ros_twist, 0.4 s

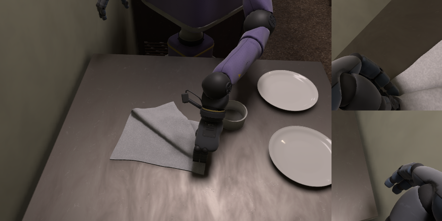R 413 20 1089, 0 0 -100, 100 0 0, 83, tips 17 -11 104, 26 92 107, 7 92 107. L 528 592 932, 0 -1 -100, -78 -63 0, 0, tips 17 -32 106, 26 -46 107, 7 -46 107. Camera 853 860 1596, -40 -52 -75, -77 64 -3

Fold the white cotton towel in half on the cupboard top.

right_twist: {linear: {x: 0.000, y: 0.000, z: 0.000}, angular: {x: 0.00, y: 0.00, z: 0.00}}
right_gripper: {position: 0.083}
right_thumb: {thumb_x: 0.000, thumb_y: 0.000, thumb_z: 0.000}
right_index: {index_x: 0.000, index_y: 0.000, index_z: 0.000}
right_middle: {middle_x: 0.000, middle_y: 0.000, middle_z: 0.000}
left_twist: {linear: {x: 0.000, y: 0.000, z: -0.001}, angular: {x: 0.00, y: -0.01, z: 0.01}}
left_gripper: {position: 0.000}
left_thumb: {thumb_x: -0.001, thumb_y: 0.007, thumb_z: 0.005}
left_index: {index_x: 0.000, index_y: -0.005, index_z: 0.005}
left_middle: {middle_x: 0.000, middle_y: -0.007, middle_z: 0.002}
